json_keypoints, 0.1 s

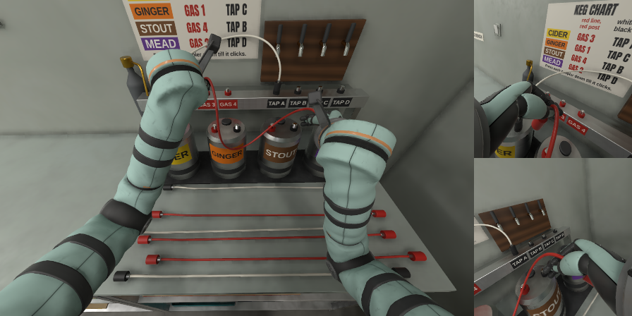R 575 -179 294, 76 43 -48, 50 -87 1, 0, tips 11 49 101, 18 36 103, 3 38 105. L 662 58 347, 70 -48 -53, -59 -81 -5, 0, tips 10 -42 104, 17 -36 103, 3 -40 105. Base. Head 0 32. Camera 216 -20 532, 70 1 -71, 0 -100 -2
{"right": {"points": [483.7, -230.7, 352.2, 570.2, -170.4, 293.9, 580.1, -187.8, 294.2], "thumb": [11.2, 48.8, 101.2], "index": [17.8, 36.4, 103.2], "middle": [3.2, 38.2, 105.4]}, "left": {"points": [578.1, 115.1, 410.7, 656.4, 49.5, 346.9, 668.2, 65.6, 347.9], "thumb": [10.2, -41.7, 103.6], "index": [17.3, -35.8, 103.0], "middle": [3.4, -40.0, 105.1]}, "base": [0.0, 0.0, 0.000], "head": [-0.001, 0.557]}

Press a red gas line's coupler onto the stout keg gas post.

{"right": {"points": [481.6, -236.4, 353.3, 567.9, -176.0, 294.9, 578.0, -193.7, 295.2], "thumb": [18.2, 77.4, 81.3], "index": [13.8, 14.9, 89.0], "middle": [4.9, 24.7, 96.7]}, "left": {"points": [556.8, 122.2, 406.7, 636.5, 58.5, 342.8, 647.8, 74.9, 343.6], "thumb": [19.0, -77.8, 79.2], "index": [14.4, -15.8, 89.5], "middle": [5.2, -26.9, 96.2]}}
